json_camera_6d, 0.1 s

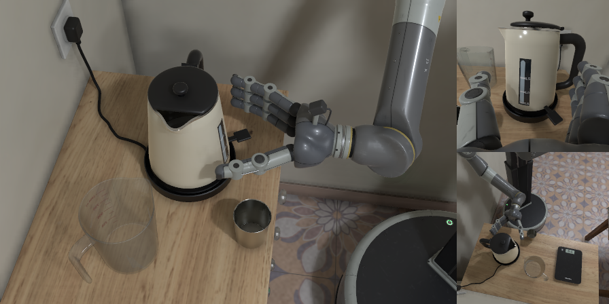R 12 -41 959, -99 -12 9, 15 -81 57, 152, tips 0 -92 176, 30 90 178, 0 90 178, -30 90 178. Camera 886, 0 -58 -82
{"arm": {"position": [0.012, -0.041, 0.959], "rotation": [-0.002, -0.578, -0.816, 0.148, -0.808, 0.571], "gripper": 0.152, "thumb": [0.000, -0.092, 0.176], "index": [0.030, 0.090, 0.178], "middle": [0.000, 0.090, 0.178], "ring": [-0.030, 0.090, 0.178]}}

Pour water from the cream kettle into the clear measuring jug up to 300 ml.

{"arm": {"position": [0.006, -0.041, 0.959], "rotation": [-0.003, -0.576, -0.817, 0.147, -0.809, 0.570], "gripper": 0.152, "thumb": [0.000, -0.092, 0.176], "index": [0.030, 0.090, 0.178], "middle": [0.000, 0.090, 0.178], "ring": [-0.030, 0.090, 0.178]}}
